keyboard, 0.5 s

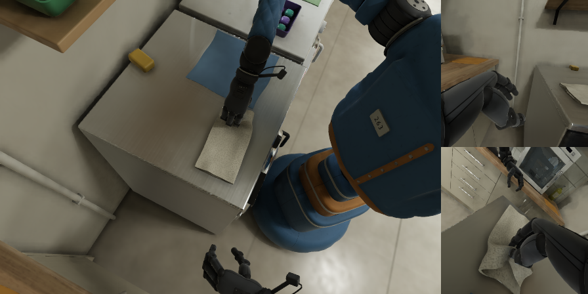R 118 731 411, -1 100 -2, -42 -3 -91, 0, tips 18 43 121, 25 59 125, 6 58 125, -13 53 121. L 79 743 19, -17 69 71, 97 22 1, 42, tips 17 -17 123, 26 -76 125, 6 -76 124, -15 -76 121. Camera 1618, 9 92 39, 100 -9 0

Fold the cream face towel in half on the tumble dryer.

R> d3 f2 w7 z21 thumb -2 -26 7 index 1 18 4 middle 0 11 2 ring -2 9 0
